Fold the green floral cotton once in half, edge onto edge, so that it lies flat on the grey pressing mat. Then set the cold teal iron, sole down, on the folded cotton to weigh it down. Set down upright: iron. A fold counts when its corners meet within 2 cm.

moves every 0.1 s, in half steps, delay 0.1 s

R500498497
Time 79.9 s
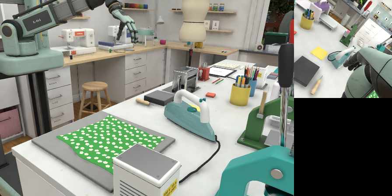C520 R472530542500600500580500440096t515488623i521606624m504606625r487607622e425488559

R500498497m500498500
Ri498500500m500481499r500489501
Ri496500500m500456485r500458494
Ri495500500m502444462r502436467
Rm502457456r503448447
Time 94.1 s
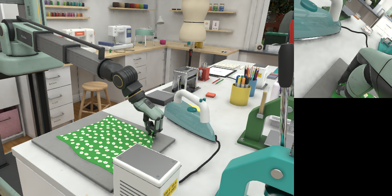C520 R503604442500600500590500457000t515537625i517553626m506544574r490540566e458550466

Rt500506500
Rt501506498i501492497r500500499
Rt501510496i502487495m500500497r500500497
Rt501511496i502486495
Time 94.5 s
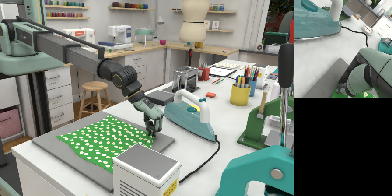C520 R503604443500600500590500457000t515538626i516554626m506544574r490540566e457550466

Rm500500497r500500497
Rt501513496m500500497r500500497
Ri502489496m500500497
Rm500500497r500500497
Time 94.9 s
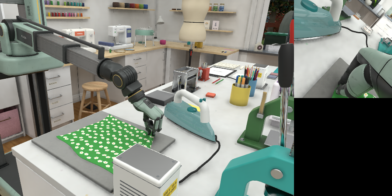C520 R503604443500600500590500457000t515537625i517551625m506544571r490540562e457550466

Rm500500497r500501497
Rm500500497
R499498499m500500497r500501497
R499486499m500500497
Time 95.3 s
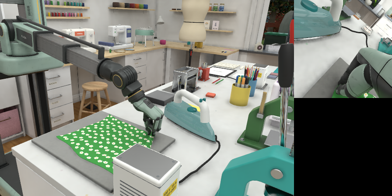C520 R503604443500600500590500457000t515537625i517551625m506544567r490541559e457550466

R500472500r500501498
R500462500m500501498
R500460500r500501499
R500464500t501514496m500501499r500501499
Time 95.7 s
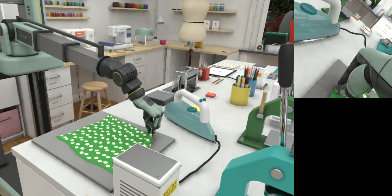C520 R503601443500600500590500457000t515537625i517551625m506544564r490542556e457547467

R500470500
R500480500
Ri502489496
hold
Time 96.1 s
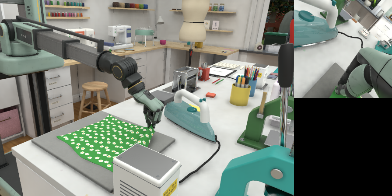C520 R503596443500600500590500457000t514537625i517550625m506545563r490543555e457543467

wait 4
R499500499
hold
hold
hold
R485484478500508500500
R470470453500514500500
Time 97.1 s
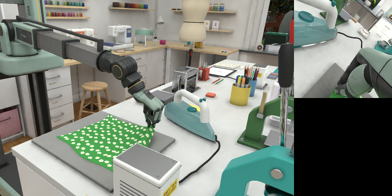C520 R503596443500600500590500457000t515537625i518550625m506545563r490543555e457543467

R451456424500522500500
R439454407501526499500
R435462400504528498500
R433476402508528494500
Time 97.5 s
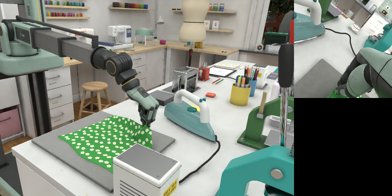C520 R498591435500600500587500450000t515537625i518550625m506545563r490543555e453538460

R445494415517524485500
R453510431523520478500
R460522443530516471500
R463530449532514469500
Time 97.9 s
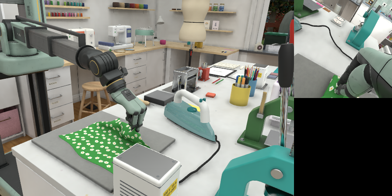C520 R488588419507599508578499437000t515537625i518550625m506545563r490543555e443537448

R466534452533514468500
R466536452533514468500
R466536452534514466500
R466536452534514466500
